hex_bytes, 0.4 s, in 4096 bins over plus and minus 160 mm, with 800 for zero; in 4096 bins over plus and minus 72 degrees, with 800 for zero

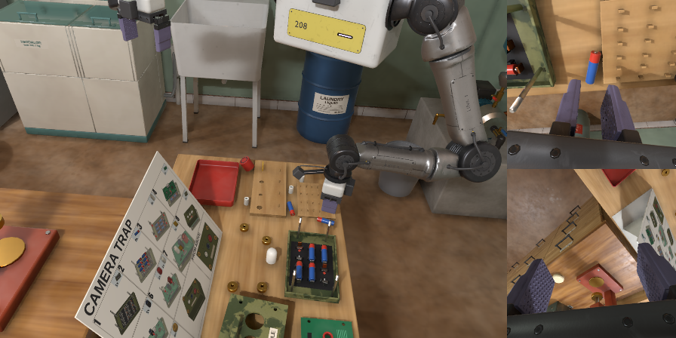R -233 330 872, 0 100 0, 84 0 -55, 94. L 242 725 756, 0 100 0, 34 0 94, 26. Base. Camera 803, 3 63 78, 100 -4 0

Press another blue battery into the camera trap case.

8008008008008008000008147FC9DD800800800B92800800800
